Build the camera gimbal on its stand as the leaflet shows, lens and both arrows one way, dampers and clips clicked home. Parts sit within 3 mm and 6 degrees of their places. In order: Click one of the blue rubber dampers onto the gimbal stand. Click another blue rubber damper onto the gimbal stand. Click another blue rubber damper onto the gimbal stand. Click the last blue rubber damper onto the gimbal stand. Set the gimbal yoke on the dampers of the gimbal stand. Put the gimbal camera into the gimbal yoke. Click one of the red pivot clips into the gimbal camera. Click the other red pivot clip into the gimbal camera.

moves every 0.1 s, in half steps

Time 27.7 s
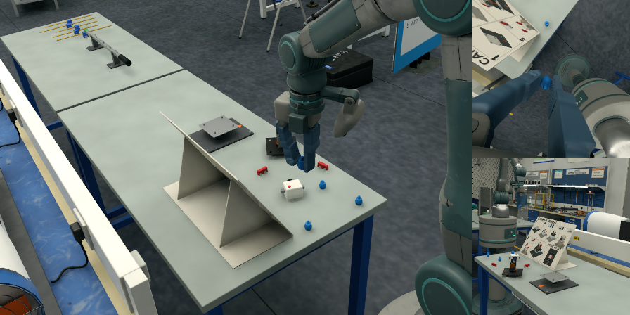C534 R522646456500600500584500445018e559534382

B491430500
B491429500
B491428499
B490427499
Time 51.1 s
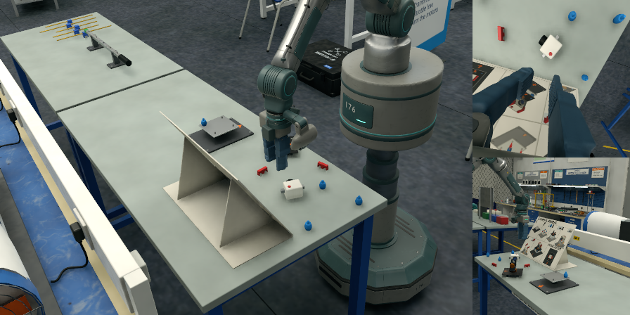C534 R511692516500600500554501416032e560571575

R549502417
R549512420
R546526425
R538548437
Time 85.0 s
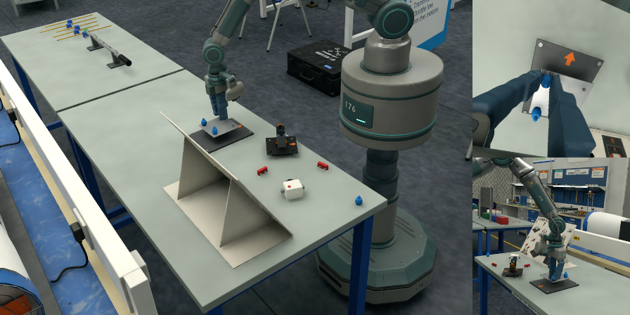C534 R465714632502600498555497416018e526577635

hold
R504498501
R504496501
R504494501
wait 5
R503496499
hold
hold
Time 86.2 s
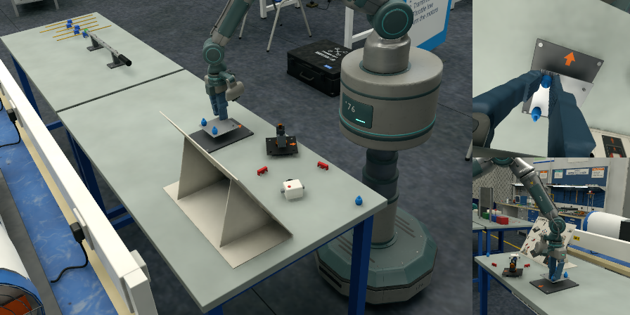C534 R465714632502600498555497416018e527577635

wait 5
R503496499500500500514
R503496499500500500510
R504496501
R504496501
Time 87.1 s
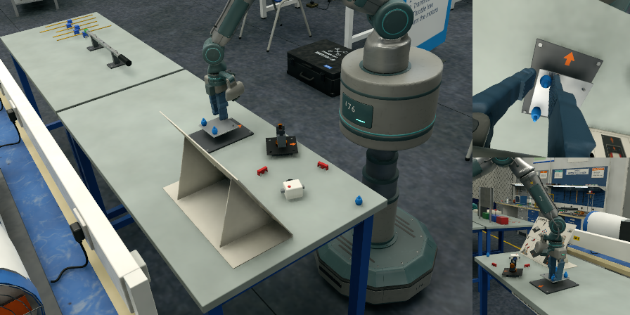C534 R465714632502600498555497416028e527577635

R503496499499500502504
hold
R504496498
R504492498
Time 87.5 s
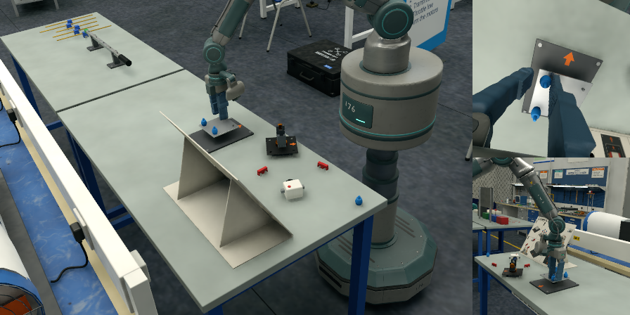C534 R465714631501600497555497416032e527576635

R504484498
R503474499
R503466499
R503458499
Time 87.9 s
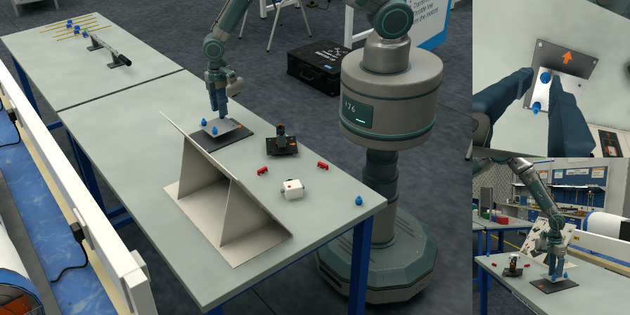C534 R465709631501600497555497416032e529574635

R502458501
R504474501
R503490499
hold
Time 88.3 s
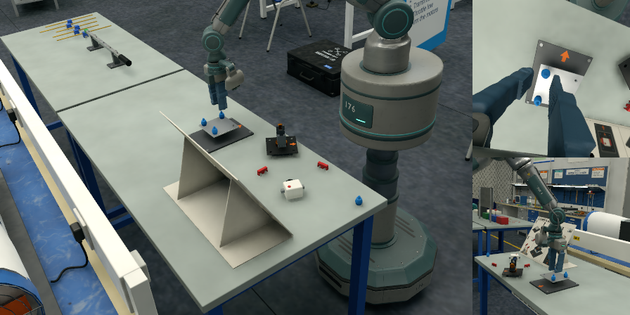C534 R465704631501600497555497416032e531570635

hold
R507490497
R509480494
R514464486
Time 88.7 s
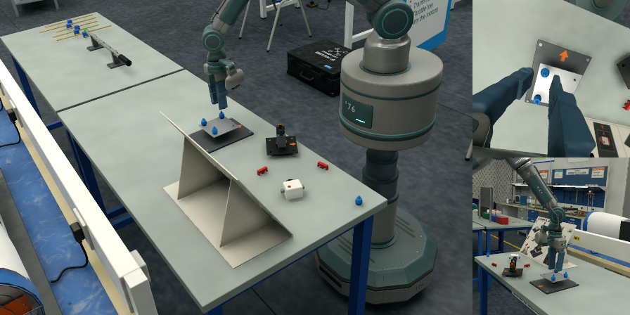C534 R466702631501600497555497416032e532569635

R520452477
R536448459
R550454442
R560466432503500499500
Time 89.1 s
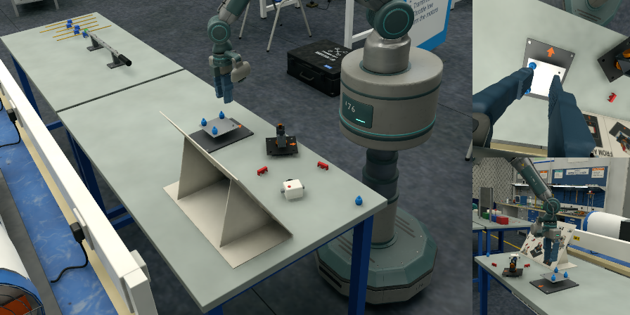C534 R473692622501600497555497416032e540561630

R563480427
R563490426
R563494426
R565496426
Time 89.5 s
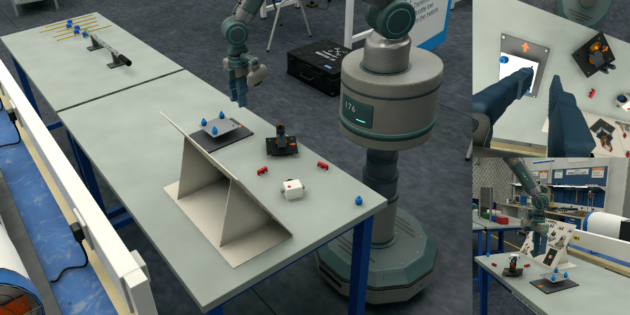C534 R486690607501600499555498416032e548555622

R565498426
R565498426
R565496423
R565498423
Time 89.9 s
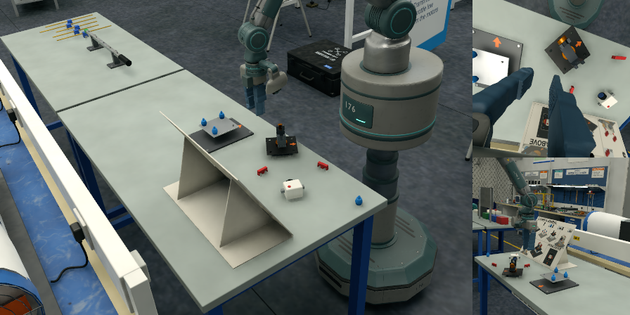C534 R500690590501600499555499416032e556551614

R566500424
R565498426
R565498426500500500500
R563498426
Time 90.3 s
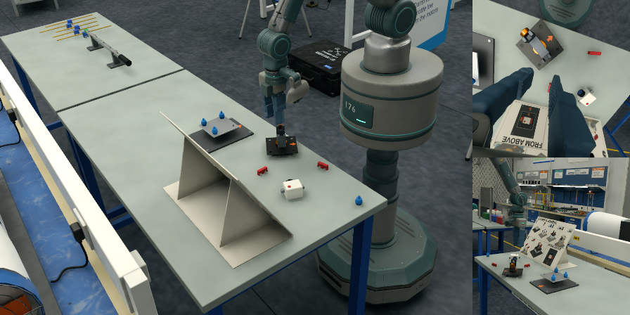C534 R514690574501600499554499416032e563550606

R562498426
R562496426
R562498426
R563498424
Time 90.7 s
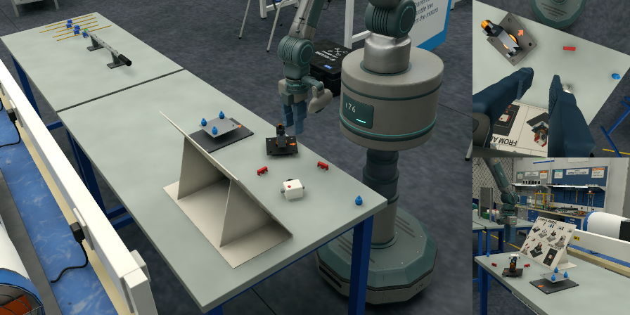C534 R527690557500600500555500416032e569550597

R562496423
R561496425
R562498426
R564500427
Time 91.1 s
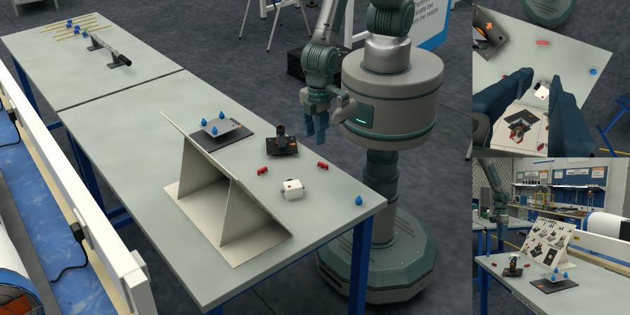C534 R541690540500600500555500416032e576551589

R564500427
R562502426
R561506428500500500500
R559518431
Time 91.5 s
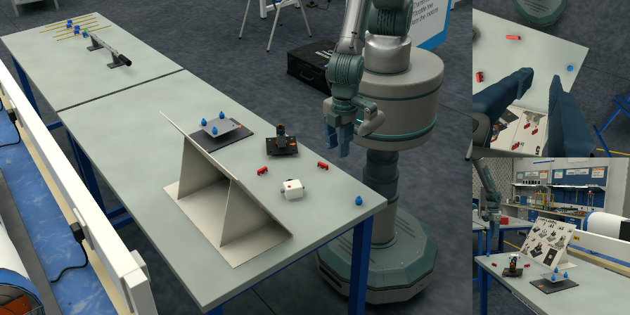C534 R555691524500600500554500416032e583554580

R556534436
R543558452
R529574466
R515572481
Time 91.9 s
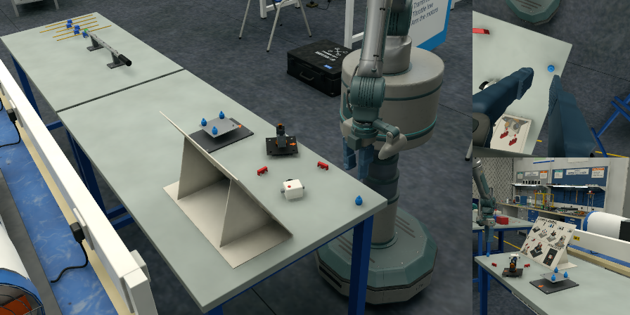C534 R564703513500600501554501416032e585564568

R509558489
R505538496
R503522499
R502508501
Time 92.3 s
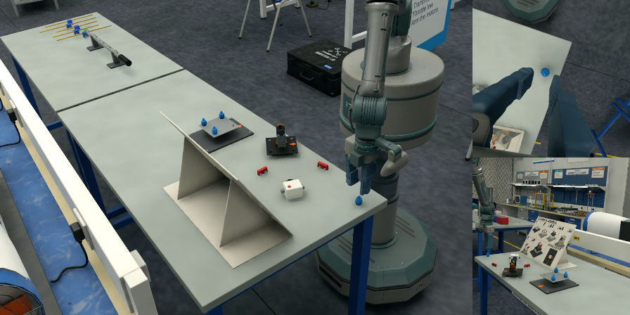C534 R565713511500600500554500416032e584570562

hold
hold
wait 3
R500498504
R498498506
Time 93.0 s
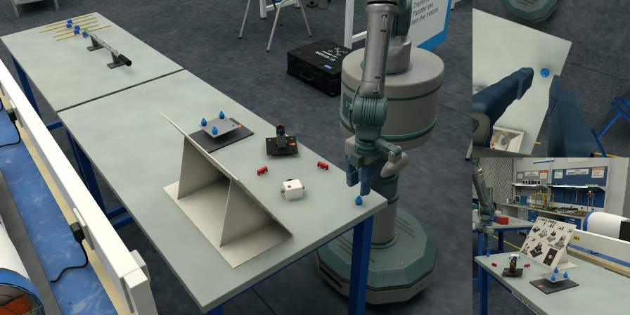C534 R565713511500600500554500416032e584570562

hold
hold
hold
R501500503
R501502503
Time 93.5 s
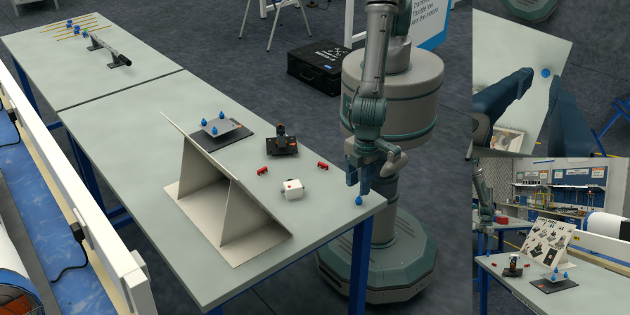C534 R565714511500600500554500416032e584570562

R499508502
R500512500
R502518501
R502524501
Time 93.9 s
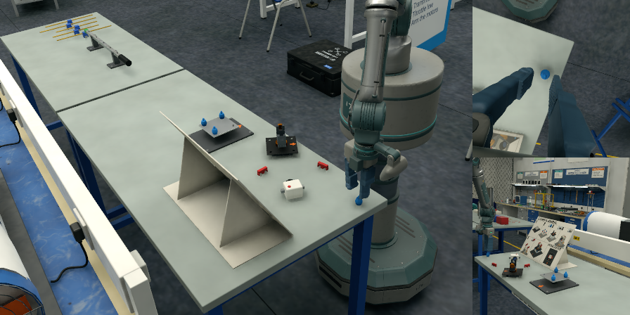C534 R565717511500600500554500416032e583573560

R501528503
R501526503
R501520503
R500516504
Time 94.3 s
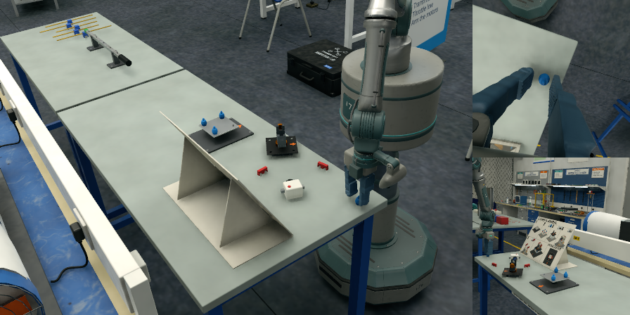C534 R565723511500600500554500416032e582577558

R500510504
R501504503
hold
R501498503
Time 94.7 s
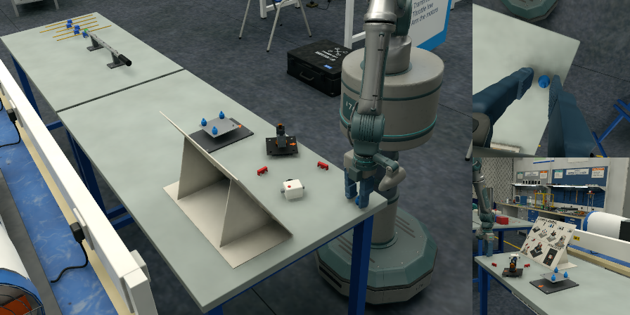C534 R565725511500600500555500416032e582578557

R501498503
hold
R501498503499500502495
hold
R501498503500500500491
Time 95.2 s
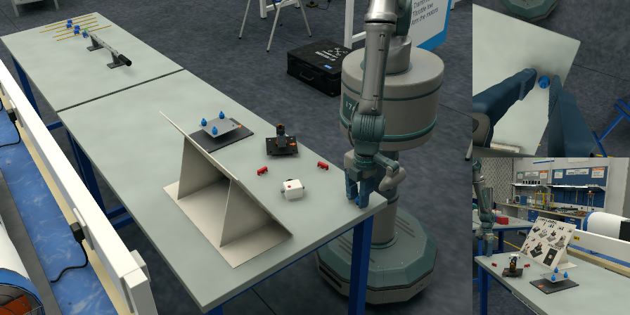C534 R565725511500600500555500416024e582578557

R500498504
hold
hold
R501496503500500500496
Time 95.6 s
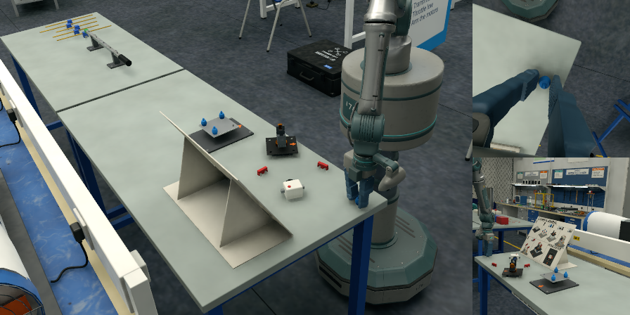C534 R565725511500600500555500416020e582578557

hold
R499498502500500500490
hold
hold
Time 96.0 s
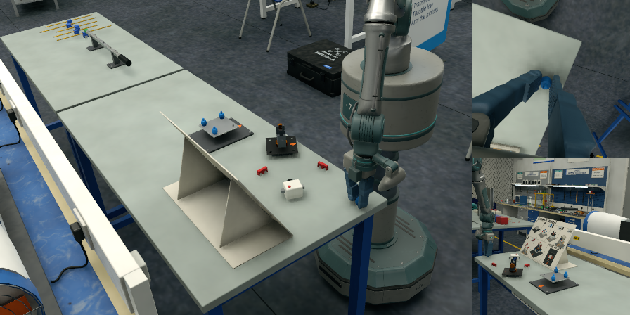C534 R565725511500600500555500416018e582578557

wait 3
R501488503
R501476503
R501458503
R501442503
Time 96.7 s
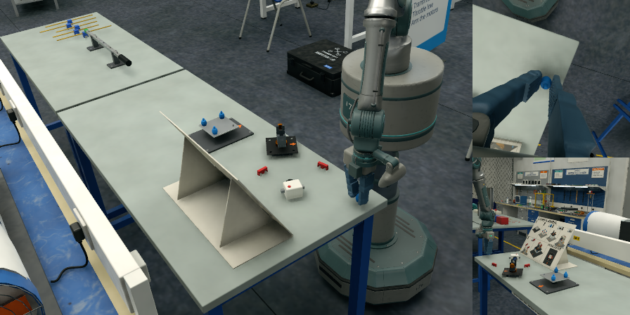C534 R565721511500600500555500416018e583575559

R500420504
R497404508
R487402520498500499500
R473412535
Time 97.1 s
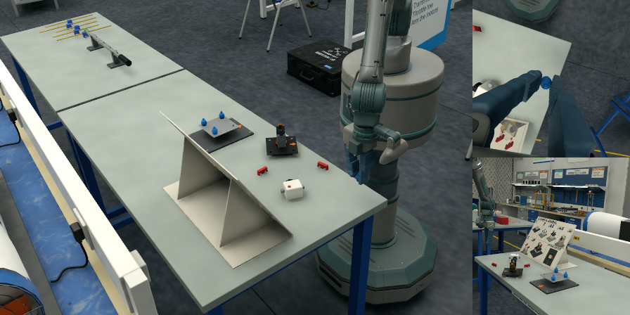C534 R564702513500600499555499416018e585562569

R456436553
R445460569
R438480577
R434492579
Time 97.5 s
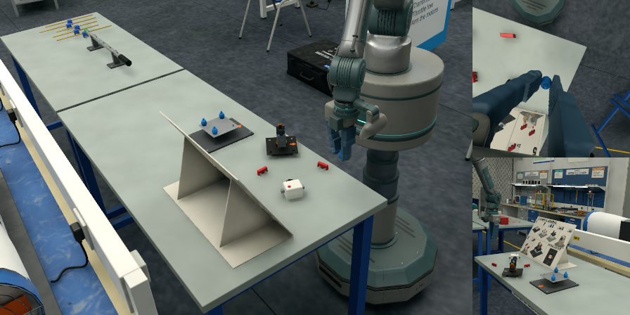C534 R552692526501600498555498416018e581554581

R434498579
R436498580
R436496580
R436496580
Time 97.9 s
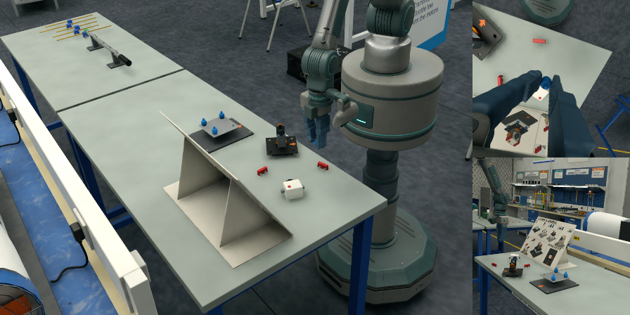C534 R538692543501600498555498416018e574552590

R436496580500500500500
R434496579
R434496581
R434496581
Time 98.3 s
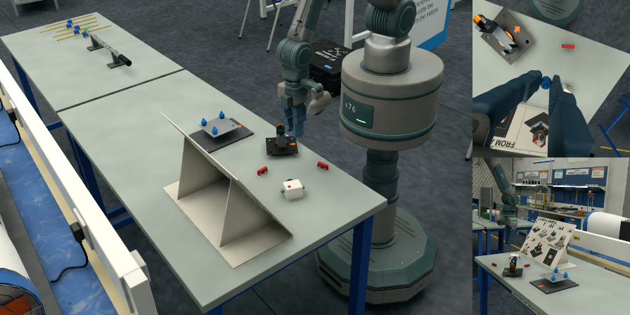C534 R524691560502600498555497416018e566551599

R435496580
R435498580
R435498580
R434498578
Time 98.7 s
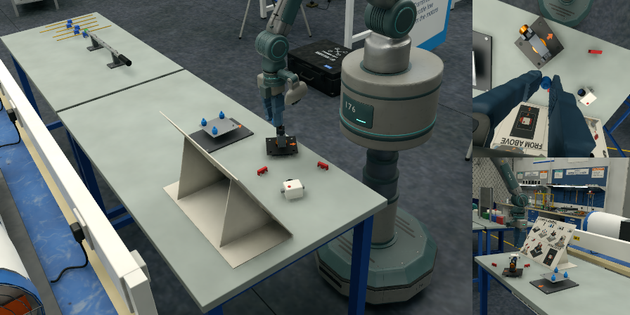C534 R509691577502600498555497416018e559551608

R434496578
R435496580500500500500
R435496577
R435498577
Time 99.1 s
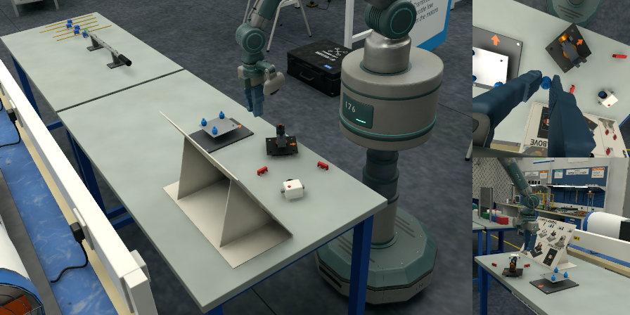C534 R495691594502600497555496416018e552553616

R435498577
R436504578
R440520573
R448538564
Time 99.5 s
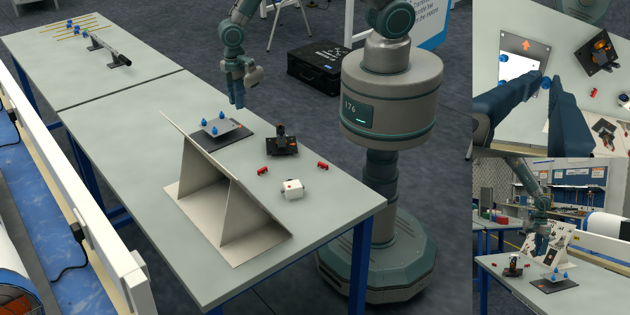C534 R481693611502600497555496416018e543559625

R466550540
R486552517
R498540503
R500524500
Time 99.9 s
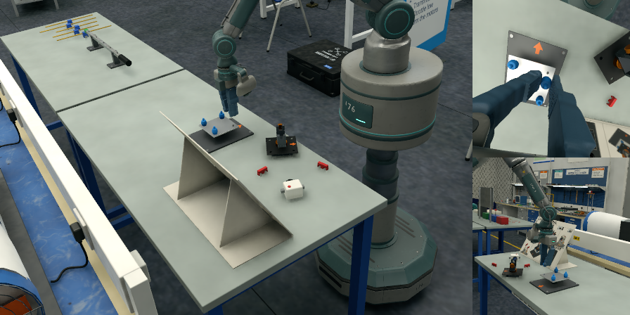C534 R475703617502600498555497416018e536566627

hold
R503500499
hold
hold
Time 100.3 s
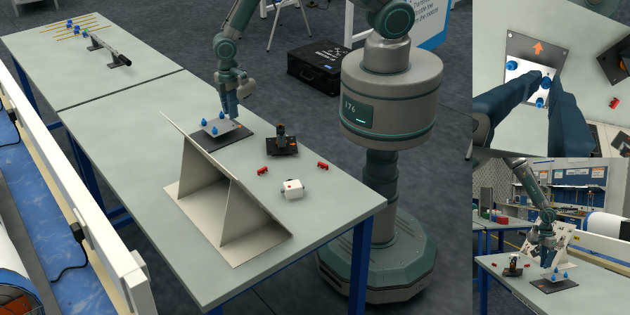C534 R475705617502600498555497416018e535567627

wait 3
R504498498
hold
R504496498
hold
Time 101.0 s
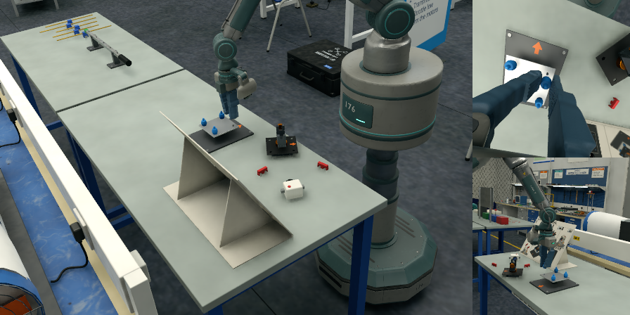C534 R475705616502600498555497416018e535567626

hold
R503500499
R503504499
R503506499
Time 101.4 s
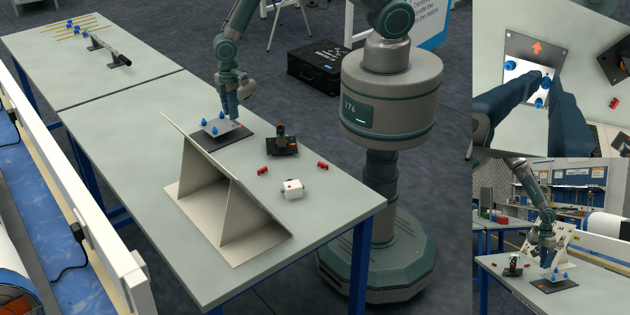C534 R475706616502600498555497416018e535567626

R503506499
R504508498
R504508498
R503506499
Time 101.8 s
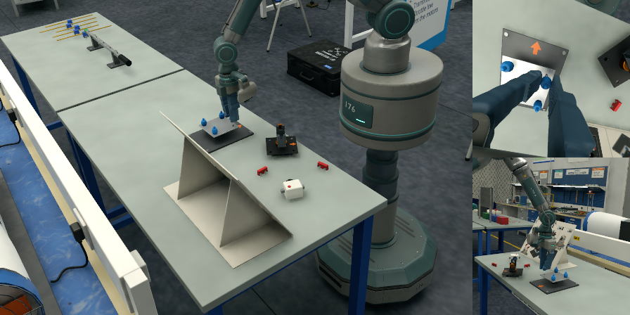C534 R476708616502600498555497416018e534568626

R503506499
R504506501
R504506501
R503506499
